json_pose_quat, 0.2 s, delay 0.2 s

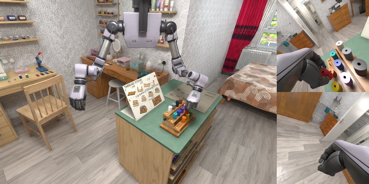R 529 -409 1007, 0 0 -100, 99 -14 0, 3, tips 15 37 125, 21 56 125, 5 55 125, -12 57 122, -30 57 109. L 471 287 906, 0 -5 -100, -74 68 -3, 23, tips 15 -27 125, 22 -65 126, 5 -65 126, -11 -40 63, -27 -38 57. Base. Camera 1251 -177 1510, -86 11 -49, 12 99 2
{"right": {"position": [0.529, -0.409, 1.007], "rotation": [0.002, -0.754, -0.657, 0.001], "gripper": 0.003, "thumb": [0.015, 0.037, 0.125], "index": [0.021, 0.056, 0.125], "middle": [0.005, 0.055, 0.125], "ring": [-0.012, 0.057, 0.122], "little": [-0.030, 0.057, 0.109]}, "left": {"position": [0.471, 0.287, 0.906], "rotation": [0.009, 0.401, -0.916, 0.021], "gripper": 0.023, "thumb": [0.015, -0.027, 0.125], "index": [0.022, -0.065, 0.126], "middle": [0.005, -0.065, 0.126], "ring": [-0.011, -0.040, 0.063], "little": [-0.027, -0.038, 0.057]}, "base": [0.000, 0.000, 0.000]}

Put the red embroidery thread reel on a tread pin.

{"right": {"rotation": [0.002, -0.754, -0.657, 0.000], "gripper": 0.004, "thumb": [0.014, 0.038, 0.124], "middle": [0.005, 0.056, 0.125]}, "left": {"position": [0.516, 0.229, 0.888], "rotation": [-0.001, 0.489, -0.872, 0.001], "gripper": 0.020, "thumb": [0.015, -0.029, 0.124], "index": [0.022, -0.064, 0.125], "middle": [0.005, -0.064, 0.125], "ring": [-0.011, -0.040, 0.064], "little": [-0.027, -0.038, 0.058]}}
